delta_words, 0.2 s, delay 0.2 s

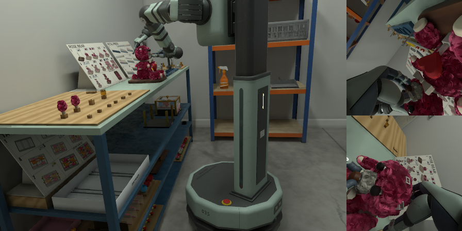R -225 60 1731, -15 97 19, -80 -1 -60, 60, tips 12 -10 103, 13 89 104, 5 37 63, -8 34 55. L -131 82 1674, -97 -1 23, -23 1 -97, 14, tips 12 -25 105, 20 -51 106, 5 -51 105, -8 -37 47. Base. Camera 1026, -2 28 96, 100 7 0

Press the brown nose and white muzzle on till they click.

R right 0 open 1t500500500i500499500m500500500r500500499 L left 4 down 1 tipaway 0 close 14t500487496i499506498m500508497r500500500 B500500500
